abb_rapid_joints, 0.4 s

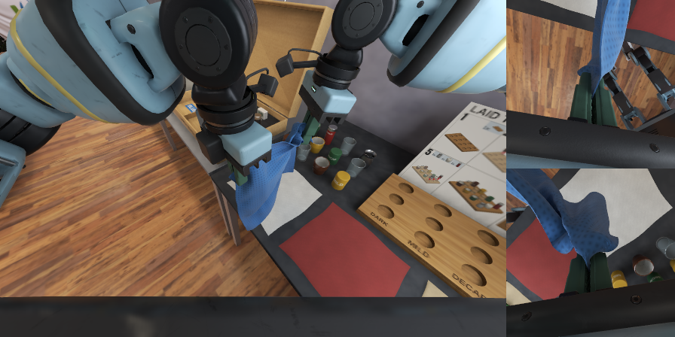R joints 131 33 -88 98 109 -91 -32, 491 -115 1082, -2 15 -99, 99 14 0, 3. L joints 124 19 -74 113 103 -102 46, 378 25 1082, 3 -4 -100, -78 -63 0, 2. Torso joints 419. Base. Head 0 49. Camera 186 0 1323, 66 0 -75, 0 -100 0
T_ROB_R: MoveAbsJ [131.4,33.3,-88.1,97.6,109.3,-91.2,-32.0], vmax, fine, tool0;
T_ROB_R: g_MoveTo 2.5;
T_ROB_L: MoveAbsJ [124.4,18.6,-74.2,112.7,103.4,-101.7,45.6], vmax, fine, tool0;
T_ROB_L: g_MoveTo 2.0;
Set_torso [418.6];
Set_base [0.0,0.0,0.0];
Set_head [0.1,48.7];

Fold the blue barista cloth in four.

T_ROB_R: g_MoveTo 0.0;
T_ROB_L: MoveAbsJ [124.4,18.7,-74.2,112.7,103.4,-101.7,45.7], vmax, fine, tool0;
T_ROB_L: g_MoveTo 0.0;
Set_base [0.0,0.2,0.0];
